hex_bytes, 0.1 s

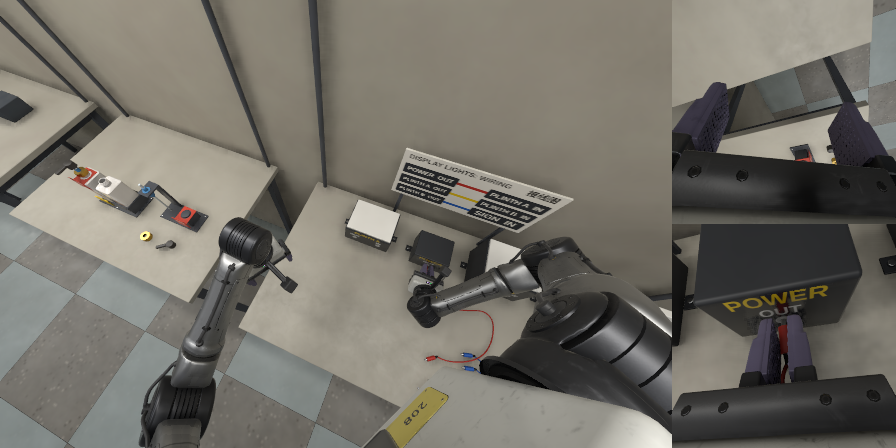R 312 827 218, 34 50 80, 92 0 -39, 11. L -170 605 172, 0 100 0, -80 0 -60, 94. Base. Camera 1698, 0 90 43, 100 0 0

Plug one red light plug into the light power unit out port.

81F80183D800800800FFF800800800800800800000800800800
